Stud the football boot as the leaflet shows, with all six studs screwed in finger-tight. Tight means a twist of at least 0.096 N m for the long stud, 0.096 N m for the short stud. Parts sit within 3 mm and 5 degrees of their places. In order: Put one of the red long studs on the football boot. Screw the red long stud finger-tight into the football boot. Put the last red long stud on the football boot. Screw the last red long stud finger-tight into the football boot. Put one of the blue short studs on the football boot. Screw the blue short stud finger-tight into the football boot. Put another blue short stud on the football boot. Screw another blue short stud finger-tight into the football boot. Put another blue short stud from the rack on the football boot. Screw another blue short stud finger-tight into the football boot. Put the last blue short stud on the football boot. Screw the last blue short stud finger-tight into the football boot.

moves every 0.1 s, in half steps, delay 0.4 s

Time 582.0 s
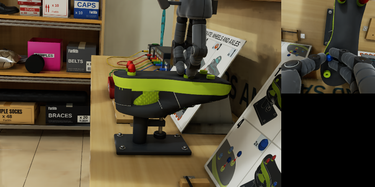C515 R529536453500600500489500599004t500484676i515511677m485511677e458448369

R494498504500584500500e496494504
R496498503500574500500e476474517
R496498504500558500500e473472518
R496498503500542500500
R496498503500526500500
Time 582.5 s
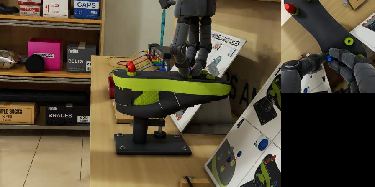C515 R529537454500600500565500576004t500485676i515511677m485512677e458449368

hold
hold
Rt500504499
Rt500502499i500498499m500497499
Rt500499500i500501500m500501500
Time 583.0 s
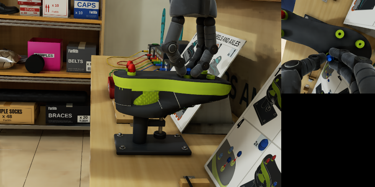C515 R528537454500600500590500543004t500485676i515511677m485512677e454445371

Rt500498500i500502500m500502500
Rt500497500i500503500m500503500
Ri500503500m500503500
Rt500499500
hold
Ri500501500m500501500
R497496501500492500500
R497496501500480500500
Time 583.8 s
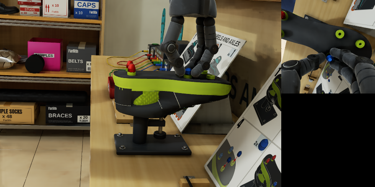C515 R528537454500600500590500544010t500482676i515514677m485515677e454445371

R499496502500462500500e494492504
R499498502500446500500
R499498502500428500500e487486509
R500498500500410500500i500502500m500501500
R498496499500400500500e480482513
R500496500500398500500t500499500
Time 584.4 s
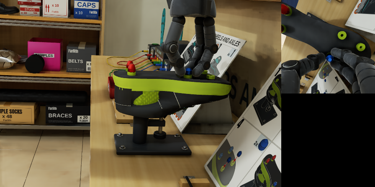C515 R528537454500600500583500556012t500482676i515515678m485516677e454444371

R499498502500398500500e480480517
R499498502500398500500
R499496502501398498500e477480520
R500496500501398498500m500501501
R499496502500396500500
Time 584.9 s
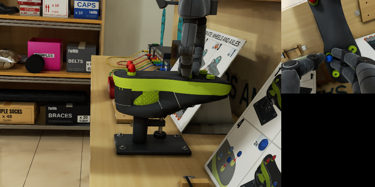C515 R529536453500600500516500599013t500482676i515517678m485517678e449439375

R499498502500398500500e479478525
R500498504500398500500
R498496504501398498500
R501498503501398498500e476482526
R498496504500400500500e481484524
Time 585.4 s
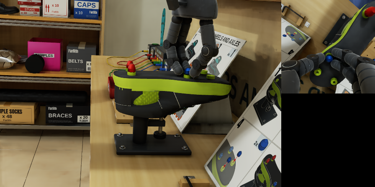C515 R529536453500600500430500571014t500481676i515517678m485518678e442433380

R497496505500402500500e494494513
R498498504500402500500e502502501
R499498502500402500500e504504497
R497496505500402500500e504502497
R496496504500402500500e503500499
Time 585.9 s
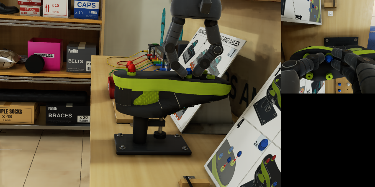C515 R530537454499600500401499486015t500481676i515517678m485518678e436427388

R496498504500402500500e503500499
R496496503500404500500e502502496
R496496503500404500500e502502496
R495498502500406500500e505504494
R495498502500414500500e518514482
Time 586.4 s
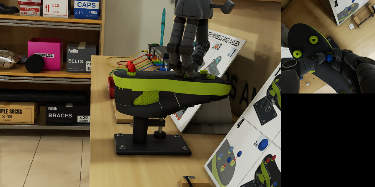C515 R530537454500600499449499414015t500481676i515517678m485518678e435427389

R496498500500430500500e529522470
R497498501500448500500e530524470
R497498501500466500500e527520478
R498496504500484500500e522516487
Re518512491
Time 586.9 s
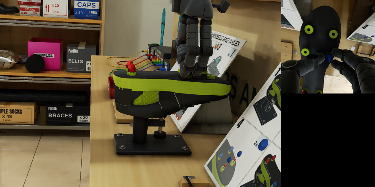C515 R529536455500600499532499405015t500481676i515517678m485518678e436428387

hold
hold
Rm500498500
Rt500504501i500496501m500494500
R497496501
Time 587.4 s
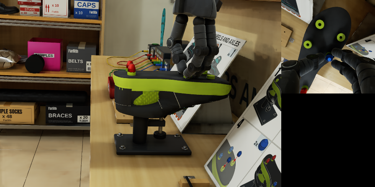C515 R529536455500600500556500417015t500481676i515517678m485518678e441432381

Rt500504500i500496500m500494499
Rt500501500i500494500m500497500
R496498503500506500500i500494499m500499499e518512491
R496498503500518500500t500502499i500499499m500498499
R499500502500536500500t500505498i500497498m500496498
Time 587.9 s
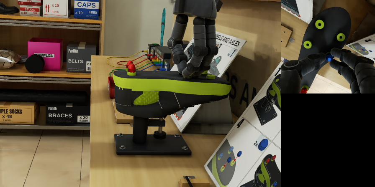C515 R529536455500600500556500417009t500483677i515514679m485514679e441432381

R499498502500554500500t500508497i500496498m500494498
R499498502500574500500t500506498i500497499m500496499
R499498502500590500500t500506498i500496499m500496499
R500498500498598499500t500507497i500496498m500495498
R500498500497602501500i500495498
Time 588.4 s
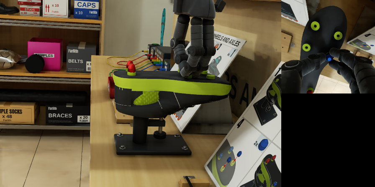C515 R529536455500600500540500408006t500484677i515512678m485513678e444434379

R500498500500602500500i500496498e527524487
R498498499500602500500
R499498497500602500500
R498498499500604500500e524524487
R498498499500604500500
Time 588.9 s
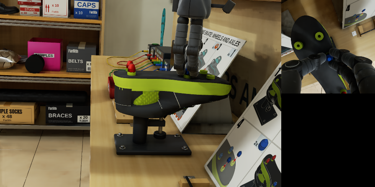C515 R530537455500600500457500410004t500485677i515511678m485511678e451440375

R496498498498602499500
R496498498499600502500e520518492
R496498498500600500500
R496498500500596500500
R496498500500592500500e508508497
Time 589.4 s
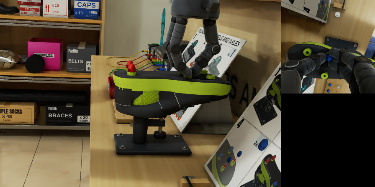C515 R530537454500600500402500481004t500484676i515511677m485511678e456446370

R496496500499590502500
R493496501498590499500e501500503
R494498499500588500500e488490505
R493496501500592500500
R493496501500594500500e509508496
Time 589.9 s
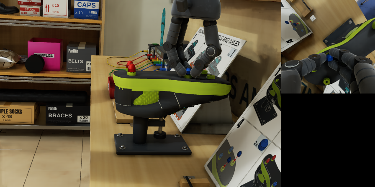C515 R530537453500600500423500564004t500485676i515511677m485511678e460450368

R495498502500594500500e500498500
R494496504500592500500e493490505
R493496505500592500500
R494496504500594500500e513514493
R496496504500590500500e503504499
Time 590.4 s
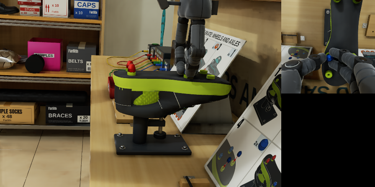C515 R529537453500600500497500600004t500485676i515511677m485512678e459450368

R496496504500578500500e480478513
R496496504500564500500e468464520
R496496503500546500500i500497499e471468519
R496496503500528500500e480482513
R496496503501514498500
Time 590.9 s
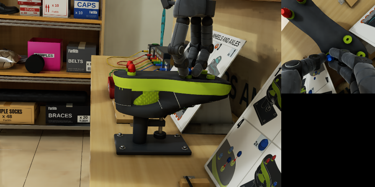C515 R529537454500600500572500570004t500485676i515512677m485512678e459449368

hold
hold
Rt500505498i500498499
Rt500502500i500499500m500498500
Rt500499500i500501500m500501500
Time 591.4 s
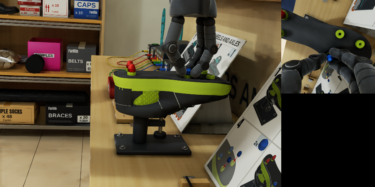C515 R528537454500600500590500544004t500485676i515512677m485512678e452442372

Rt500498500i500502500m500502500
Rt500497500i500503500m500503500
Rt500497500i500504500m500504500
Rt500498500
hold
R499498502500498500500
R499498502500488500500
R497498501500476500500m500501500
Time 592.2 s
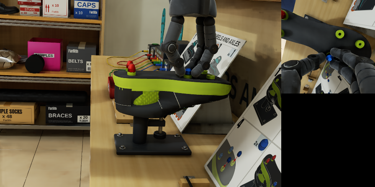C515 R528536454500600500590500545010t500482677i515515678m485515678e452442372

R497496501500458500500i500501500e493490510
R497496501500440500500
R499496502498422499500t500499500
R500498500500406500500i500501500e483482516
R500498500500398500500
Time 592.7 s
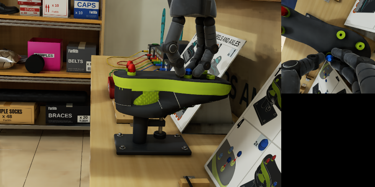C515 R528537454500600500585500552013t500481677i515517678m485517678e452442372

R500496500500398500500e477478520
R500498500500398500500
R499498502500398500500e478480522
R499496502501396498500
R501496503501396498500e476478526
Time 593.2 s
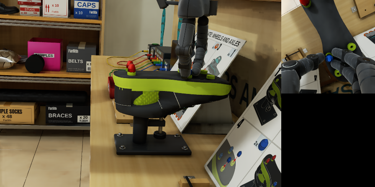C515 R529537454500600500528500596015t500481677i515518678m485518678e447437376

R501496503500398500500
R500498504500398500500
R501498503501400498500
R499496502501402498500
R498496504500402500500e495496511
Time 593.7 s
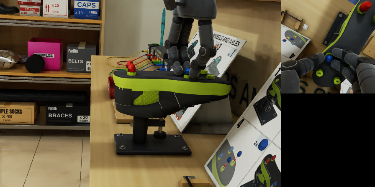C515 R529537453500600500438500579015t500480677i515518678m485518678e440431382

R497498505500402500500e505502503
R497498505500402500500e505504498
R496496503500402500500e503502499
R496496504500402500500e504502500
R497496505500402500500e504502500
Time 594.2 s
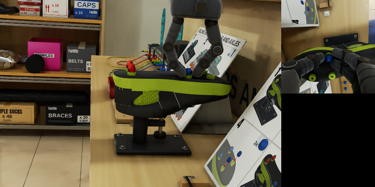C515 R530536454500600500400500499015t500480677i515518678m485518678e435427388

R498498504500402500500e503502499
R496498503500402500500e504502497
R495496502500402500500e502500496
R495496502500402500500e502502496
R495498502500408500500e506506492
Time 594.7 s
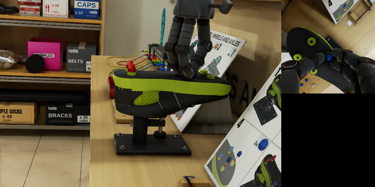C515 R530536454499600500439499421015t500480677i515518678m485518678e435427389

R496498503500420500500e520516479
R497498501500434500500e530522470
R497498501500452500500e529522472
R497498501500468500500e524518479
R496496503e521516486
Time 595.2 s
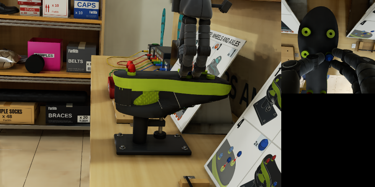C515 R529536455500600500522500402015t500480677i515518678m485518678e435427388

R496496503
Re512508495
hold
hold
Rt500503500i500498500m500497500
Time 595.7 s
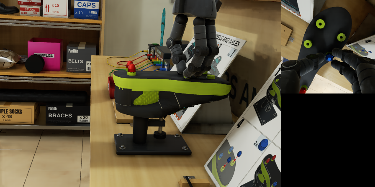C515 R529536455500600500558500419015t500480677i515518678m485518678e441432382

Rt500505500i500496500m500495500
Rt500505500i500496500m500495500
Rt500505500i500495500m500494500
Rt500499500i500495500m500494500
Ri500501500m500494500
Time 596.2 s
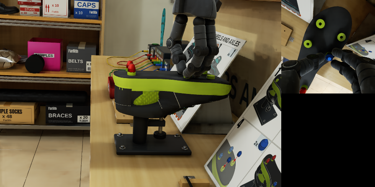C515 R529536455500600500558500418013t500482677i515517678m485517678e442432381

Rt500504498i500499499m500498498
Rt500509497i500497498m500498498
hold
R499496502500510500500t500507498m500497499e516512490
R500496500500522500500i500496499m500496498
R500498500500540500500
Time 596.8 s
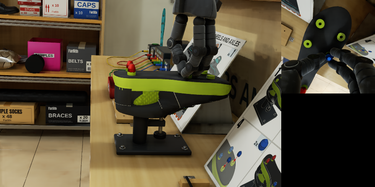C515 R529536455500600500558500418007t500483677i515514678m485511679e442432381

R499498502498558499500t500507497i500496499m500495498
R500498500498578499500t500508496i500495498
R500498500500592500500t500508497
R501498498500600500500
R501498498500602500500
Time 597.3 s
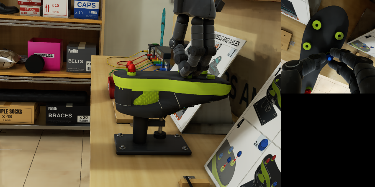C515 R529536455500600500544500410005t500485677i515513678m485511678e444434379

R500498500500604500500e525524486
R501498498498604499500
R499498497498602499500
R499498497500602500500e524522487
R499498497500604500500
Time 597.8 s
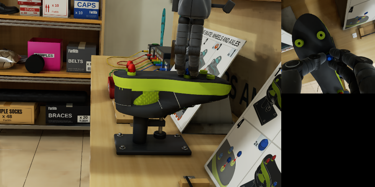C515 R530536455500600500465500407004t500484677i515512677m485510678e451441374

R497498496499604502500
R497498496499602502500e521520490
R496498498500598500500
R495498497498596499500
R495498497498594499500e505506498
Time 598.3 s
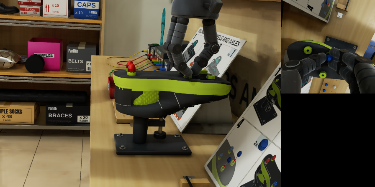C515 R530536454500600500404500474004t500485677i515512677m485510678e456446371

R492498498499590502500
R491498500499588502500e496498503
R493498501500590500500e490490506
R490498502498594499500
R493498501500596500500e512512495
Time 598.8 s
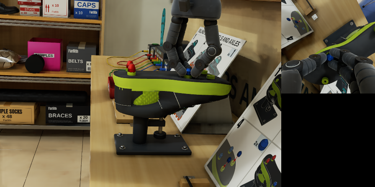C515 R530537453500600500419500559004t500486677i515513677m485511678e460450368

R493498501500594500500e504504497
R492498503500590500500e494492504
R493498505500592500500e501498503
R493498505500596500500
R494498504500588500500e502502501
